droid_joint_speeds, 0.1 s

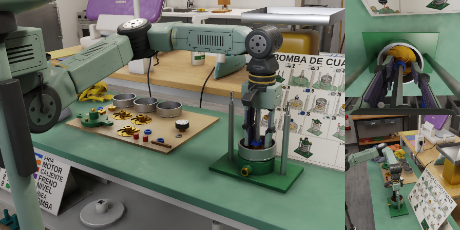R joints -1 105 89 91 75 90 91, 604 -392 97, 0 0 -100, -3 -100 0, 35. Torso joints 618. Base. Camera -210 -719 495, 75 55 -36, 58 -81 -4

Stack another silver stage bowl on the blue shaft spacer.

[-0.01, 0.09, -0.09, -0.04, -0.09, 0.10, 0.03, 0.71, 0.002, 0.000, 0.000, 0.00]
